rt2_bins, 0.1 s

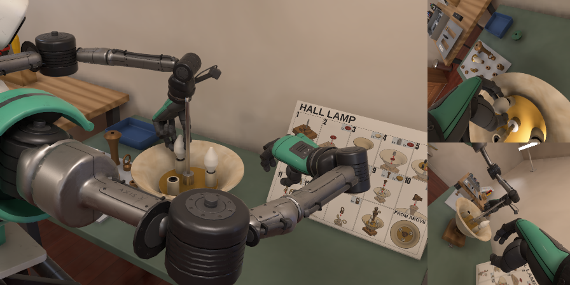R 491 -340 992, 34 47 -81, 0 87 50, 28, tips 15 25 124, 24 68 125, 6 69 125, -10 40 66, -21 39 60. L 516 -13 920, -9 -34 -94, -2 -94 34, 34, tips 15 -21 124, 24 -70 125, 7 -70 125, -10 -41 65, -22 -39 59. Base. Camera -200 -813 1504, 64 61 -47, 69 -72 1

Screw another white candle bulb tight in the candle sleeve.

0 128 128 128 128 128 128 179 128 128 128 128 128 128 128 128 128 128 128 128 128 128 128 128 128 128 128 123 93 179 128 128 128 128 127 128 128 127 128 128 128 128 128 128 128 128 128 128
